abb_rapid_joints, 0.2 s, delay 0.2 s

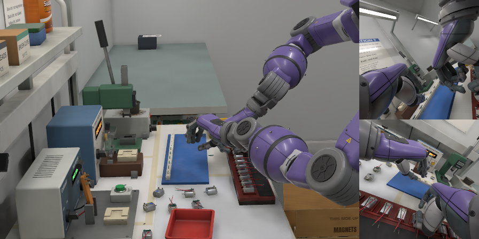R joints 86 69 -95 128 16 -57 92, 435 -212 34, 4 13 -99, 99 -10 3, 1, tips 18 35 106, 18 59 108, 7 43 74, -10 40 66. L joints 61 14 -64 93 -9 -22 42, 526 -172 84, 48 -48 -73, -47 57 -68, 10, tips 15 -34 124, 21 -59 126, 4 -59 125, -12 -60 122. Torso joints 405. Base. Camera 491 1248 570, 6 -96 -28, -100 -5 -3
T_ROB_R: MoveAbsJ [85.9,69.0,-94.7,128.2,16.5,-57.5,92.4], vmax, fine, tool0;
T_ROB_R: g_MoveTo 0.6;
T_ROB_R: Set_thumb [17.6,35.4,105.8];
T_ROB_R: Set_index [18.2,59.0,107.9];
T_ROB_R: Set_middle [6.6,43.0,74.4];
T_ROB_R: Set_ring [-9.9,40.3,65.8];
T_ROB_L: MoveAbsJ [61.0,13.6,-64.4,92.7,-9.3,-21.9,42.2], vmax, fine, tool0;
T_ROB_L: g_MoveTo 10.0;
T_ROB_L: Set_thumb [14.7,-34.2,124.3];
T_ROB_L: Set_index [21.1,-59.2,125.6];
T_ROB_L: Set_middle [4.1,-59.2,125.4];
T_ROB_L: Set_ring [-12.5,-60.1,121.8];
Set_torso [405.1];
Set_base [0.0,0.0,0.0];

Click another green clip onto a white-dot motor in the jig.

T_ROB_R: MoveAbsJ [86.6,69.5,-94.2,129.1,17.8,-58.2,91.7], vmax, fine, tool0;
T_ROB_R: g_MoveTo 0.5;
T_ROB_R: Set_thumb [17.6,34.9,106.6];
T_ROB_R: Set_index [18.1,58.6,107.7];
T_ROB_R: Set_middle [6.5,43.1,74.7];
T_ROB_R: Set_ring [-9.9,40.4,65.3];
T_ROB_L: MoveAbsJ [61.0,14.4,-64.3,93.3,-9.0,-21.8,42.2], vmax, fine, tool0;
T_ROB_L: g_MoveTo 10.3;
T_ROB_L: Set_thumb [14.7,-34.0,124.4];
T_ROB_L: Set_index [21.0,-59.4,125.8];
T_ROB_L: Set_middle [4.1,-59.4,125.5];
Set_base [-0.1,0.0,0.0];
